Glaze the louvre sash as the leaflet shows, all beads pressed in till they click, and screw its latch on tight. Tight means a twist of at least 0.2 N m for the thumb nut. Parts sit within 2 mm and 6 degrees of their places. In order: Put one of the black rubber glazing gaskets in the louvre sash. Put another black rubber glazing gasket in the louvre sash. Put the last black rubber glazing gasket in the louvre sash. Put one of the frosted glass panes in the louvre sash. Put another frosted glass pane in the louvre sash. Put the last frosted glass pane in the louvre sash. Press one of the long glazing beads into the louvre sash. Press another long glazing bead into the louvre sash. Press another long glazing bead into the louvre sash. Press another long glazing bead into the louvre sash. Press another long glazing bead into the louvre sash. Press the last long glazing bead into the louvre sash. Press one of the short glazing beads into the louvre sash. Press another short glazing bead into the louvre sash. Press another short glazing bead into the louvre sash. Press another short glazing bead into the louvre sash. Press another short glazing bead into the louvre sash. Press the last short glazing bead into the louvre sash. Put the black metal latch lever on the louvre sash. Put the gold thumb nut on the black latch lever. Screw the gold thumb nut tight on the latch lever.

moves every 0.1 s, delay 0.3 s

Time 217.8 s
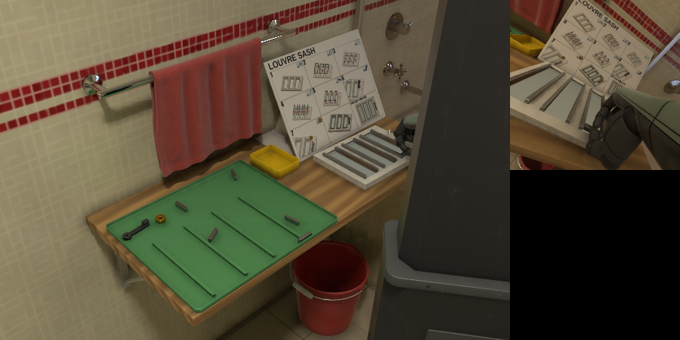C534 R611708579485598510448483584000t523545629i525567631m508554575r486552567e606631476

R500501499
R501500499
R501499499
R501497499
R500494500
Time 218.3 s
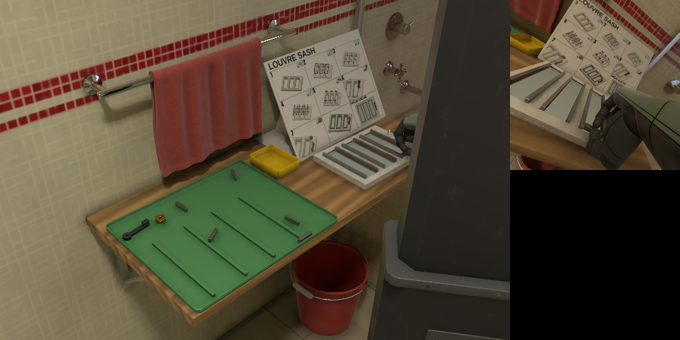C534 R611708579485598510448483584000t523546629i525567631m508554575r486552567e606631476

R500490500
R500487500t500506497i501493496
R499491500t499505497
R499498500
hold
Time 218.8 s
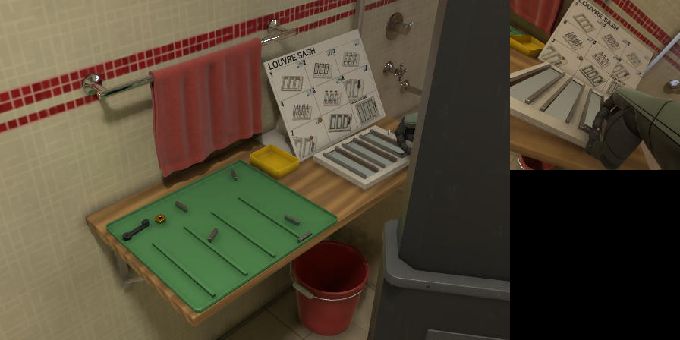C534 R611706579485598510448484584000t524546629i525564630m508554575r486552568e605632475

hold
R496488497
R490477492500499500500t500501499i500499499m500500502r500498502
R475483483500497499500t500497500i500504500m500499508r500497508
R461495475500495499500t500494501i499507501m500500509r500498507
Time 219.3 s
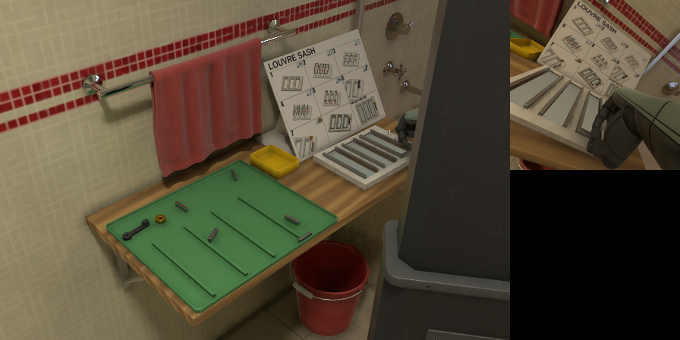C534 R611704579485598510448484584000t523548628i525563629m508554575r486552567e605632474

R454501471500494500500m500499510r500498508
R452501472500494500500r500499506
R453501472500495500500m500499504
R454500471500495500500m500500502
R455501471500494500500
